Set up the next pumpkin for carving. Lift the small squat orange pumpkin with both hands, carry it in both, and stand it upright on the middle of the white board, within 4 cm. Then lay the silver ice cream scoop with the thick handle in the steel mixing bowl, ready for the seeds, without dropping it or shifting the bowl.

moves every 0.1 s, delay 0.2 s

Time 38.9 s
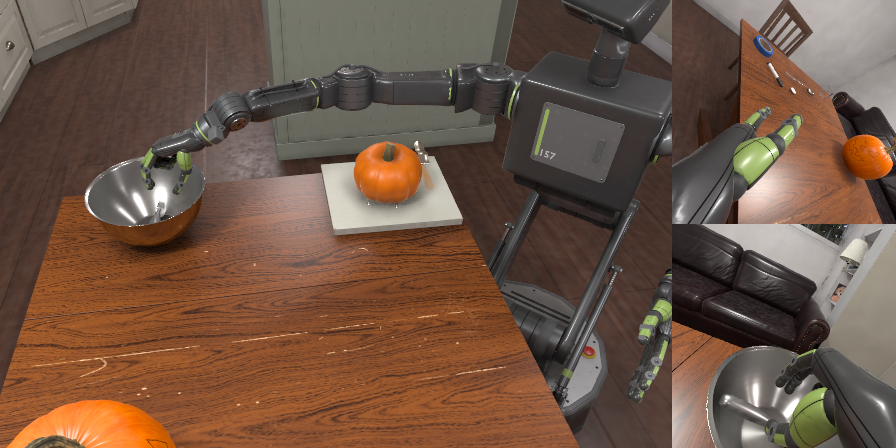C540 R409683500470591472405469500038t515520624i524573625m507573626r490541566l479539559e511656554 L608681398402517503497467594049t569412586i534354593m506343598r478354596l450376581e727685431

R527466506
R529469507500499499500
R527474507
R522480505
R514487503
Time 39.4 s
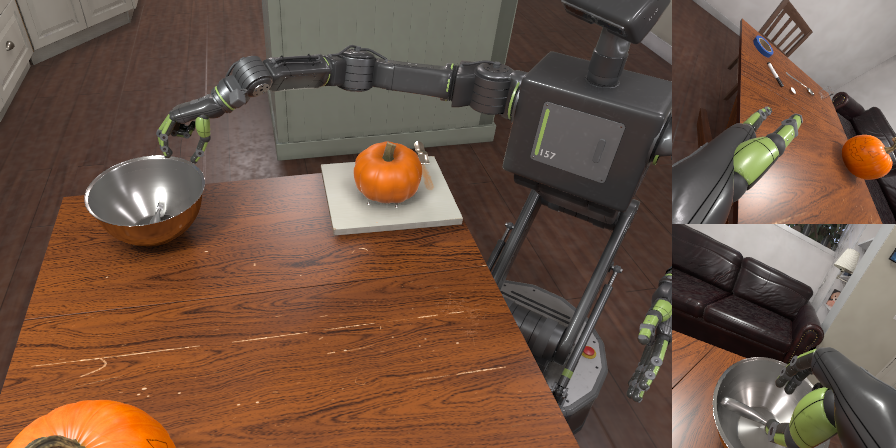C540 R422665504470591472405469500038t515520624i524573625m507573626r490541566l479539559e512652568 L608681398402517503497467594049t569412586i534354593m506343598r478354596l450376581e727685431

R507494501
R502498500
hold
hold
hold
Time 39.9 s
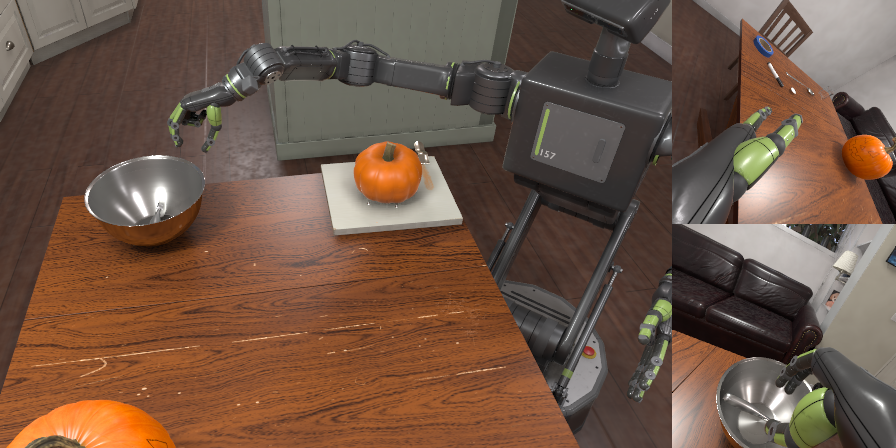C540 R427661505471591472405469499038t515520624i524573625m507573626r490541566l479539559e514651572 L608681398402517503497467594049t569412586i534354593m506343598r478354596l450376581e727685431

hold
hold
hold
hold
hold
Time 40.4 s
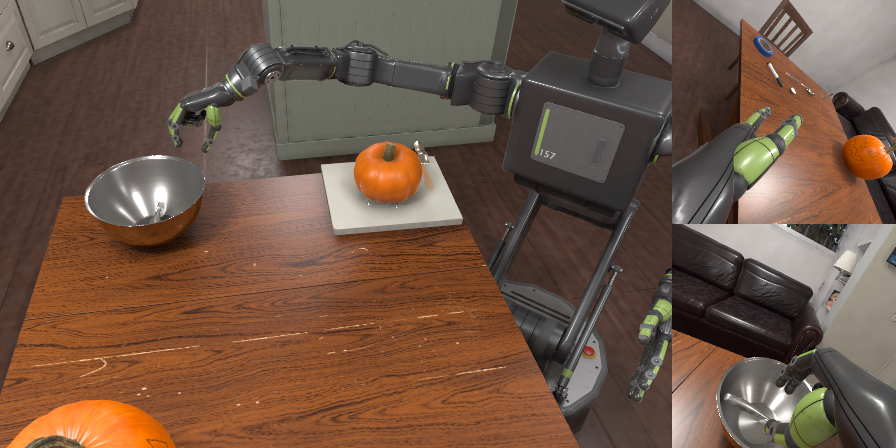C540 R427661505471591472405469499038t515520624i524573625m507573626r490541566l479539559e514651572 L608681398402517503497467594049t569412586i534354593m506343598r478354596l450376581e727685431

hold
hold
hold
hold
hold
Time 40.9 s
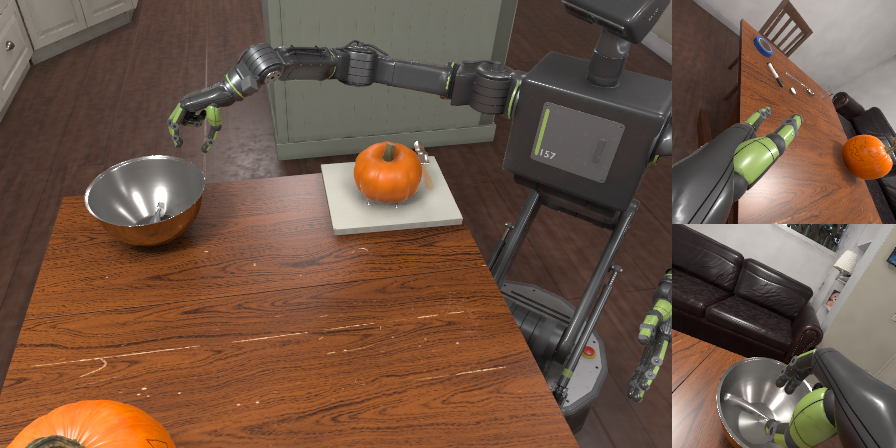C540 R427661505471591472405469499038t515520624i524573625m507573626r490541566l479539559e514651572 L608681398402517503497467594049t569412586i534354593m506343598r478354596l450376581e727685431

done
